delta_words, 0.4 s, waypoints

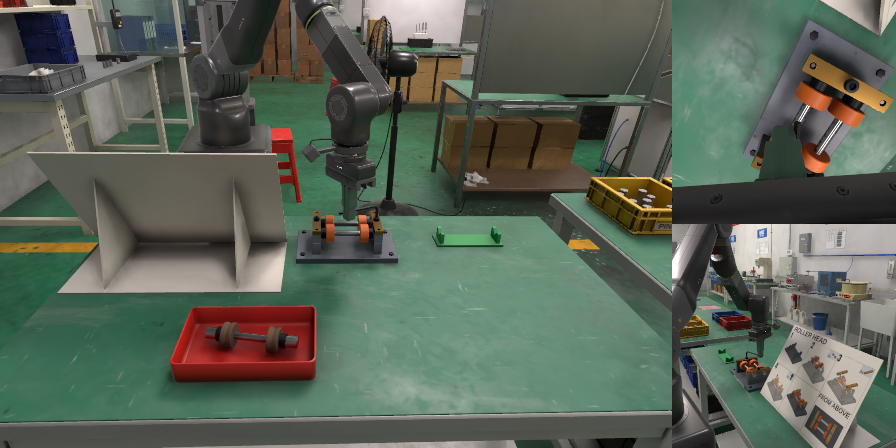R 35 396 810, 2 100 -2, -56 3 83, 0. Base. Camera 504, 1 46 89, 100 -2 0

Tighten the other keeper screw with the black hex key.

R left 12 down 3 away 46 tipaway 2 cw 30 tipleft 1 B500500499
